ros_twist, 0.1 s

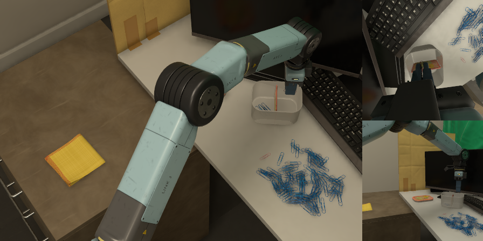R 957 250 862, 0 0 -100, -66 -75 0, 7. Camera 123 -432 2281, 30 46 -83, 81 -59 -3

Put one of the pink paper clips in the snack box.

twist: {linear: {x: -0.009, y: 0.007, z: -0.050}, angular: {x: 0.00, y: 0.00, z: 0.00}}
gripper: {position: 0.000}
